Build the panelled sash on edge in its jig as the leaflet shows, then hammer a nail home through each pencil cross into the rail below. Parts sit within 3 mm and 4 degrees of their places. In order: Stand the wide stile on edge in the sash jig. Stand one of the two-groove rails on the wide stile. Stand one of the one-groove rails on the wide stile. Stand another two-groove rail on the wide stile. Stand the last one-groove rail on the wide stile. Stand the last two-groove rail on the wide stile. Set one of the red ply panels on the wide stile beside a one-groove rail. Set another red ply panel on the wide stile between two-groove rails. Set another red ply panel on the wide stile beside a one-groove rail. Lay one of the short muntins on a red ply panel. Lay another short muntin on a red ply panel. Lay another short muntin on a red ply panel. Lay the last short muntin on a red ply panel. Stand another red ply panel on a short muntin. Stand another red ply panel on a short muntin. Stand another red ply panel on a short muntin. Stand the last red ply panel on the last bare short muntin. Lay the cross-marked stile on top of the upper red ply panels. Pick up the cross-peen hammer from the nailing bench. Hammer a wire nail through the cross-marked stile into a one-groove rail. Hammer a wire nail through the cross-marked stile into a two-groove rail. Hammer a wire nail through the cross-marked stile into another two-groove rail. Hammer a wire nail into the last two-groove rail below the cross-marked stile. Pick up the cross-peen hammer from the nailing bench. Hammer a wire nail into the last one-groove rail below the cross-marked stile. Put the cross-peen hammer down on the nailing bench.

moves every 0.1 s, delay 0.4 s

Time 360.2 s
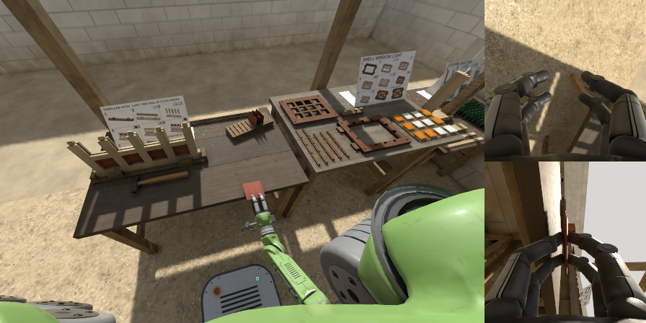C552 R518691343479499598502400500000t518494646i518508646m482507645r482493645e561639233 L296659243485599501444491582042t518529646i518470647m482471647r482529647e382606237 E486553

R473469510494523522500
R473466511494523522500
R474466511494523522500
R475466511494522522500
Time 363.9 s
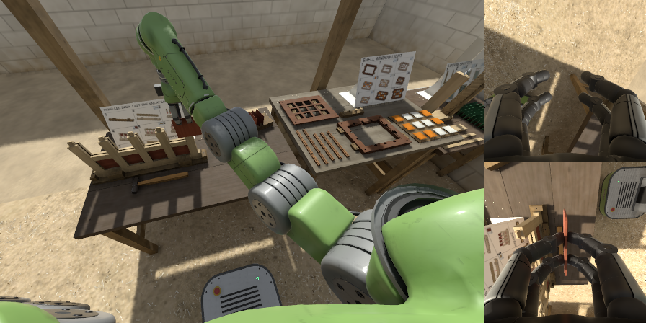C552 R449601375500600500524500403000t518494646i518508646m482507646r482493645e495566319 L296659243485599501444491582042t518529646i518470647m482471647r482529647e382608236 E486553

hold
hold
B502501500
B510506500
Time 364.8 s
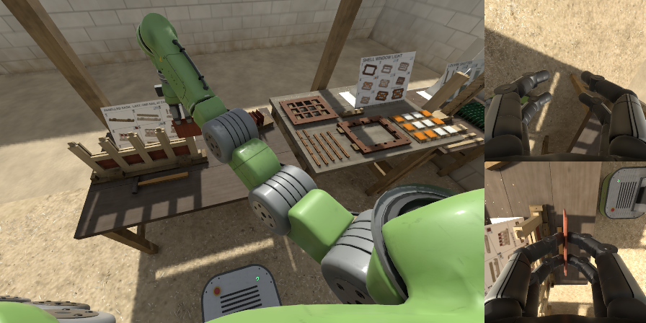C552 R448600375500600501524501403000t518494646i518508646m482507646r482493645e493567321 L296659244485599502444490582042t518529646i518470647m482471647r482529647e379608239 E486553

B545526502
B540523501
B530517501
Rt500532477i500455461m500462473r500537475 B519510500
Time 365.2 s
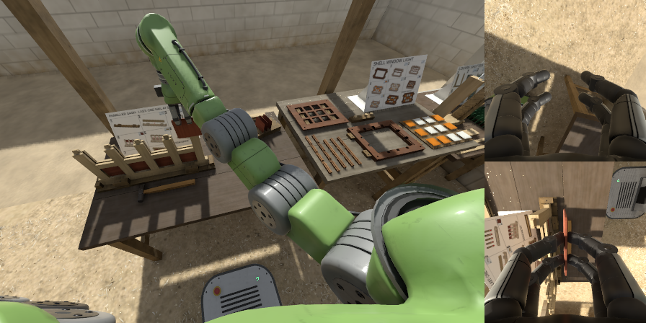C553 R449601374500600500525500403000t518494646i518508646m482507646r482493645e494566320 L296660243485599501444491582042t518529646i518470647m482471647r482529647e380608238 E486553

hold
hold
hold
hold
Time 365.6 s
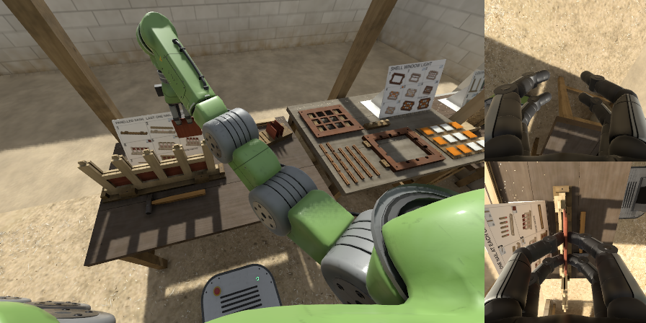C553 R450601373500600500525500403000t518494646i518508646m482507646r482493645e497566317 L297660242485599501444491582042t518529646i518470647m482471647r482529647e384608235 E486553

hold
hold
hold
hold
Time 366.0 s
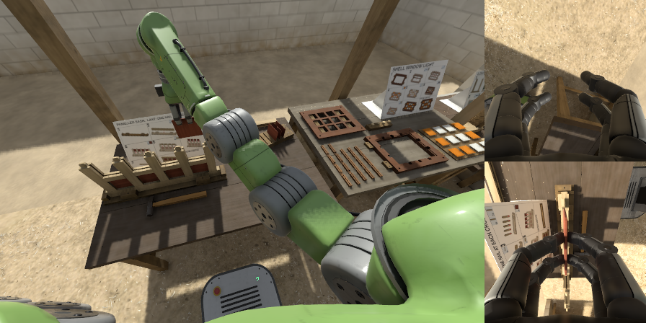C552 R449600374500600501524501403000t518494646i518508646m482507646r482493645e495566319 L296659243485599501444490582042t518529646i518470647m482471647r482529647e382608237 E486553

hold
hold
R502509497
R500519498
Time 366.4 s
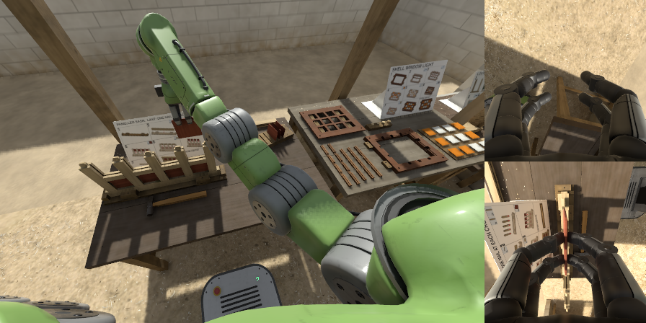C553 R449601374500600500525500403000t518494646i518508646m482507646r482493645e496566318 L297660243485599501444491582042t518529646i518470647m482471647r482529647e383608236 E486553

R500524499i500455460r500536476e500516500
R501518499e501510499
R502511498e500506500
Re499503501
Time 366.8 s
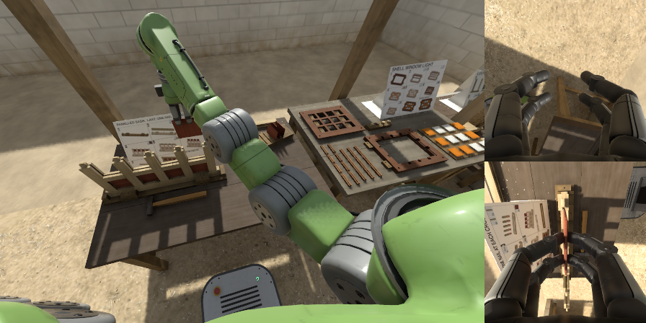C552 R449603374500600500524500403000t518494646i518508646m482507646r482493645e495570319 L296659243485599501444490582042t518529646i518470647m482471647r482529647e382608237 E486553

hold
hold
R500503501498499500500
R499508503497498500500
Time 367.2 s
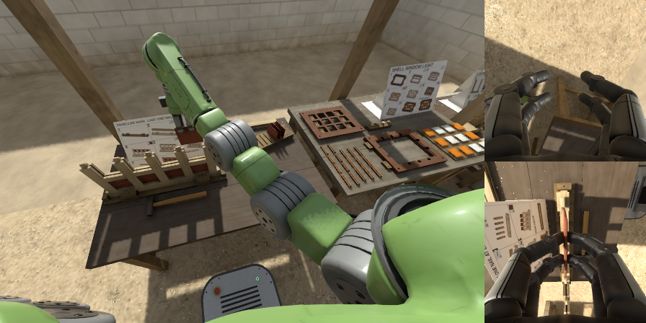C553 R448611374500600500524500403000t518494646i518508646m482507646r482493645e496574317 L296660243485599501444491582042t518529646i518470647m482471647r482529647e383608236 E486553

R500512502498498500500e498495504 Le499500501
R501513500499499500500e499500500
R502511498
R502509498
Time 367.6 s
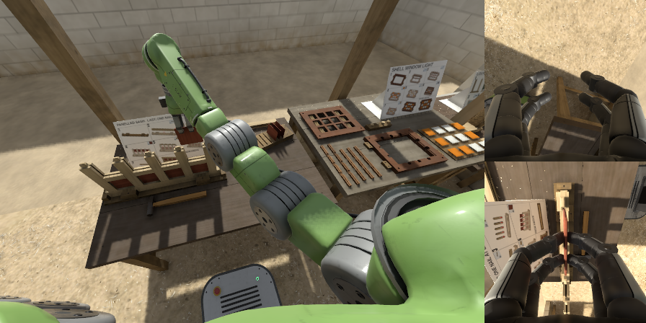C552 R448612375500600499525499403000t518494646i518508646m482507646r482493645e495572319 L296660243485599501444491582042t518529646i518470647m482471647r482529647e382608236 E486553

R502508498
R502508498
R502505498
Ri500454459m500462474
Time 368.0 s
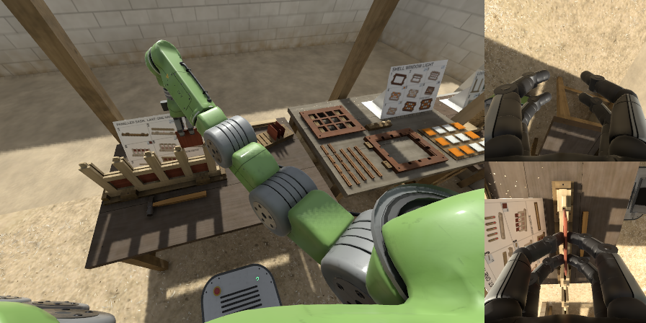C553 R447616375501600497527497404000t518494646i518508646m482507646r482493645e495573319 L296659243485599501444491582042t518529646i518470647m482471647r482529647e382608236 E486553

hold
hold
hold
R502510498
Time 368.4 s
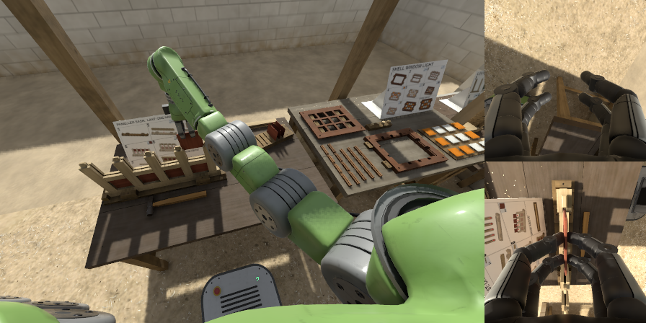C552 R447619375501600497527497404000t518494646i518508646m482507646r482493645e495576319 L296659243485599501444491582042t518529646i518470647m482471647r482529647e382608236 E486553

R502522498
R502531498
R502531499
R502526499
R502519498
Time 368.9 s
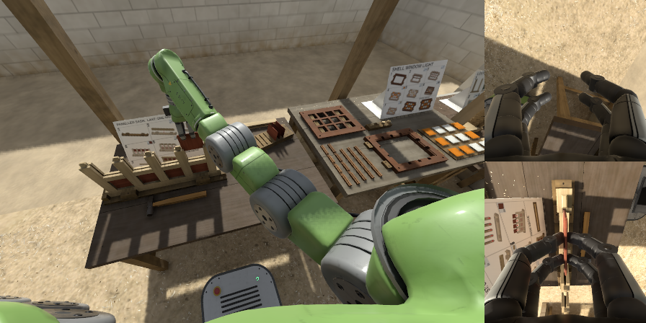C552 R447624375501600497527497404000t518494646i518508646m482507646r482493645e496579319 L296659243485599501444491582042t518529646i518470647m482471647r482529647e382608236 E486553

R502514498
R502512498
R502507499
hold
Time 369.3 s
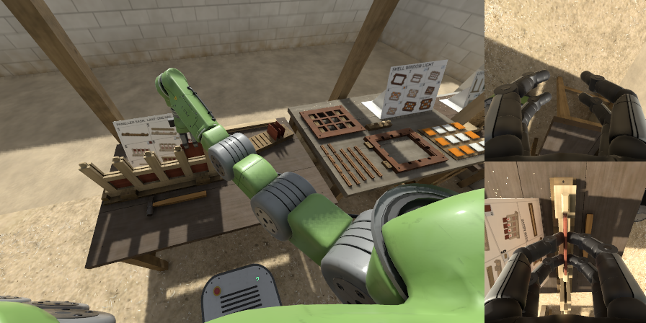C553 R447635375501600497527497404000t518494646i518508646m482507646r482493645e496586318 L296659243485599501444491582042t518529646i518470647m482471647r482529647e382608236 E486553

hold
hold
Rt500518490i500472483m500479490r500520491
Rt500501500i500499500m500499500r500501500
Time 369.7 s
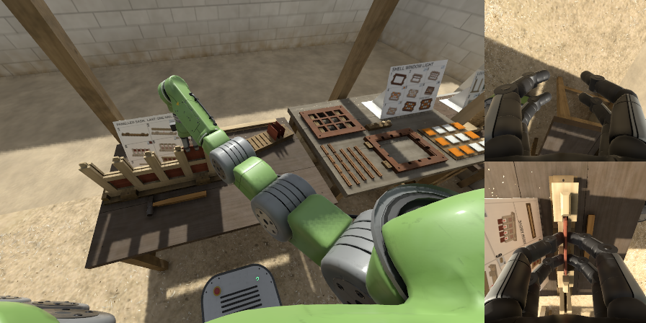C552 R447638375500600497527497404000t518494646i518508646m482507646r482493645e496587318 L296659243485599501444491582042t518529646i518470647m482471647r482529647e382608236 E486553

Rt500499500i500501500m500501500r500499500
R502500498t500499500i500501500m500501500
Rt500499499i500501499m500501499r500499499
Rt500498499i500501499m500502499r500498499
Rt500492500i500507500m500507500r500492500
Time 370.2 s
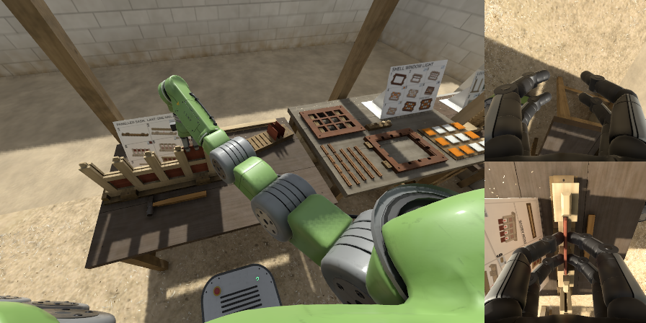C552 R447638375500600497527497404001t518493647i518509647m482509647r482492646e496588318 L296659243485599501444491582042t518529646i518470647m482471647r482529647e382608236 E486553

Rt500492500i500507500m500507500
Ri500505500r500495501
Rt500498500m500502500
hold
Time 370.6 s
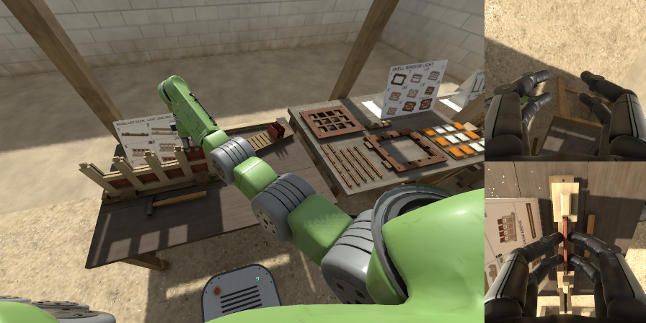C552 R447638375500600497527497404008t518489646i518512646m482512646r482488646e496588318 L296659243485599501444491582042t518529646i518470647m482471647r482529647e382608236 E486553

hold
hold
hold
R502499499
hold
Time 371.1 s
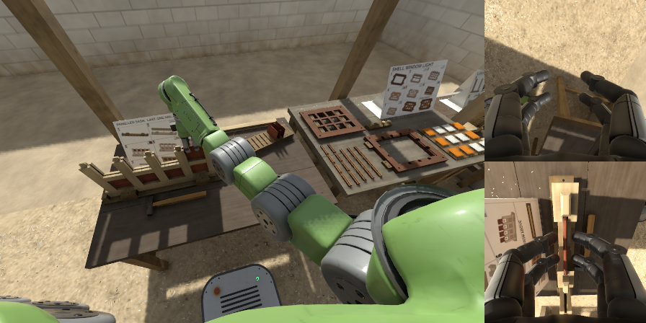C552 R447638375500600497527497404018t518483646i518517646m482517646r482483646e496588318 L296659243485599501444491582042t518529646i518470647m482471647r482529647e382608236 E486553

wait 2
R502484499t500501500i500499500
R504469499501501500500t500507498i500490496m500490497r500511496
R511459505501504500500t500501500i500499500m500499500r500502500
R522461511500509500500t500503499i500494498m500494498r500506498
R537474520500515500500t500512495i500483492m500483492r500517492
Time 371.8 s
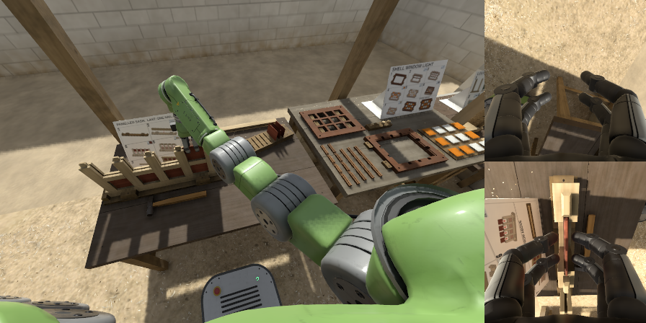C552 R447638375501600497527497404018t518483646i518517646m482517646r482483646e496587318 L296659243485599501444491582042t518529646i518470647m482471647r482529647e382608236 E486553

R548492526500520499500t500500501i500499500m500499500r500501500
R553510526500521499500t500506498i500492497m500491497r500509497
R553518524500521500500t500494503i500509505m500507504r500492504
R554524521500521500500
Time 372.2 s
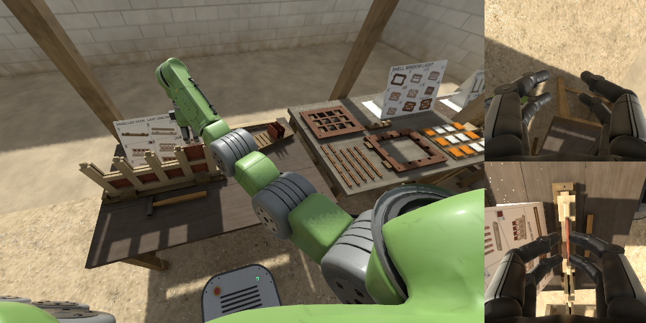C552 R453622379500600498518498402008t518487645i518511644m482511645r482490645e500580321 L296659243485599501444491582042t518529646i518470647m482471647r482529647e383608237 E486553

R553522519501521499500
R554523516501522499500
R555523514501522500500
R556523511500521500500
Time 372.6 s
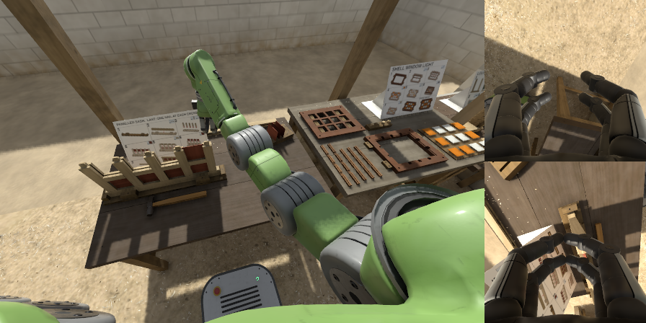C553 R473627390500600498488498401003t518489645i518508644m482509645r482492645e511586326 L296659243485599501444491582042t518529646i518470647m482471647r482529647e382608236 E486553

R557523509500521500500
R557523507501522499500
R557523504501522499500
R555524501501521500500
